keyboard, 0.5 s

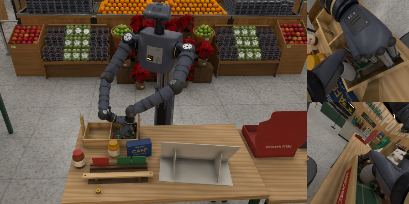R -126 1191 1445, 44 90 2, 90 -44 4, 23, tips 15 28 124, 23 66 126, 6 66 125, -10 40 65, -22 39 60. L -122 1192 1349, 44 90 2, 90 -44 4, 23, tips 15 -28 124, 24 -66 125, 7 -66 125, -10 -40 66, -21 -39 59. Base. Camera 1231, 1 56 83, 100 -2 0

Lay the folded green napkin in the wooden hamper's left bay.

R> a6 r29 s1 j1 x1 L> a8 r32 s2 j1 x1 middle 0 1 0 little 0 -1 0
